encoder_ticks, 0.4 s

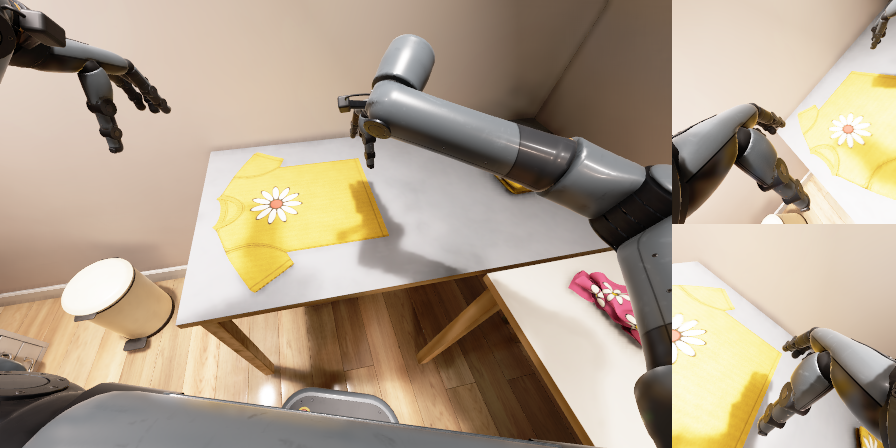R joints 74 44 -62 102 55 -76 57, 632 -2 966, 0 0 -100, 96 28 0, 96, tips 17 -13 122, 29 106 123, 6 107 125, -18 107 121. L joints 16 71 23 128 74 -102 33, 476 373 1089, 0 0 -100, -100 0 0, 96, tips 17 13 122, 29 -106 123, 6 -107 125, -18 -107 121. Torso joints 558. Base. Camera 122 8 1307, 63 7 -78, 11 -99 0
2891,2548,1346,3210,2673,1188,2697,96,17,-13,122,29,106,123,6,107,125,-18,107,121,2236,2854,2305,3500,2887,887,2422,96,17,13,122,29,-106,123,6,-107,125,-18,-107,121,558,0,0,2048

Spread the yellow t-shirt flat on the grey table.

2891,2551,1348,3219,2673,1184,2700,96,17,-13,122,29,106,124,6,107,125,-18,107,121,2232,2852,2314,3505,2889,882,2422,96,17,13,122,29,-106,123,6,-107,125,-18,-107,121,558,89,0,2049
